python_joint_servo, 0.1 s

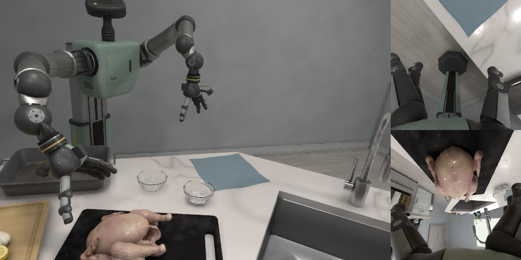R joints 106 61 -114 38 -61 36 -36, 654 -656 163, 53 21 -82, -39 92 -2, 126, tips 0 -102 125, 23 100 130, 0 100 130, -23 100 130. L joints 125 1 -120 81 -66 39 -101, 559 -16 198, 0 0 -100, 0 -100 0, 126, tips 0 76 145, 23 -102 129, 0 -74 147, -23 -102 129. Torso joints 774. Camera 1136 -1055 593, -43 82 -37, 87 49 7
right.servo_j([1.859, 1.071, -1.997, 0.663, -1.068, 0.622, -0.629])
right.gripper.move(0.126)
right.move_thumb(0.000, -0.102, 0.125)
right.move_index(0.023, 0.100, 0.130)
right.move_middle(0.000, 0.100, 0.130)
right.move_ring(-0.023, 0.100, 0.130)
left.servo_j([2.180, 0.009, -2.098, 1.410, -1.157, 0.680, -1.761])
left.gripper.move(0.126)
left.move_thumb(0.000, 0.076, 0.145)
left.move_index(0.023, -0.102, 0.129)
left.move_middle(0.000, -0.074, 0.147)
left.move_ring(-0.023, -0.102, 0.129)
torso.move(0.774)

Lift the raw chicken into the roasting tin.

right.servo_j([1.829, 1.059, -1.991, 0.648, -1.044, 0.630, -0.620])
right.move_thumb(0.000, -0.103, 0.125)
right.move_index(0.023, 0.102, 0.128)
right.move_middle(0.000, 0.102, 0.128)
right.move_ring(-0.023, 0.102, 0.128)
left.servo_j([2.179, 0.006, -2.100, 1.406, -1.156, 0.681, -1.762])
